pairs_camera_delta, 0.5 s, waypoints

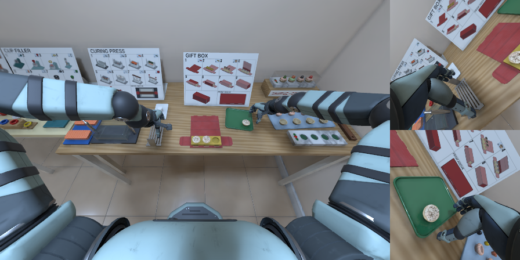R 326 -74 714, 0 58 81, -17 -80 57, 66, tips 13 0 105, 17 79 105, 3 79 105, -11 79 102. L -152 -16 571, 0 58 82, -1 82 -58, 81, tips 13 10 103, 18 -89 104, 3 -90 105, -11 -90 102. Base. Head 0 54. Camera 607, 0 -58 -81

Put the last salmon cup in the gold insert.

R: position x=-32 y=+20 z=+18 rotation rx=+0.1 ry=-0.2 rz=-0.4 thumb thumb_x=+0 thumb_y=+0 thumb_z=+0 index index_x=+0 index_y=+1 index_z=+1 middle middle_x=+0 middle_y=+0 middle_z=+0 ring ring_x=+0 ring_y=+0 ring_z=+0 | L: position x=+0 y=+0 z=+0 rotation rx=+0.0 ry=+0.1 rz=-0.1
